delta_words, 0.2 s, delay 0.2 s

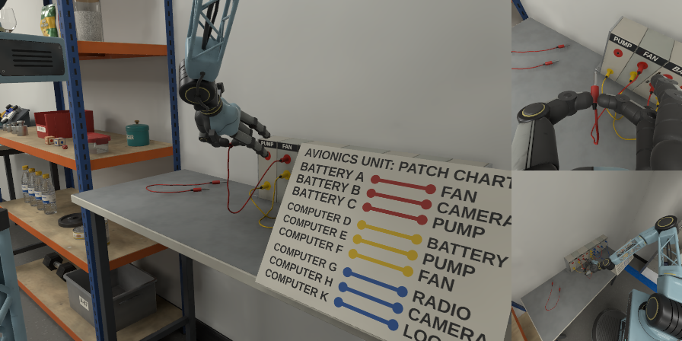R -69 197 1118, 22 64 73, 97 -7 -24, 5, tips 0 -18 159, 30 94 177, 0 11 161, -30 94 177. Base. Camera 412, 0 24 97, 100 1 0

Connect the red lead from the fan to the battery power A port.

R right 82 down 8 near 43 tipaway 1 cw 18 tipleft 1 close 5t500522484i500499500m500468475r500500500 B500500500
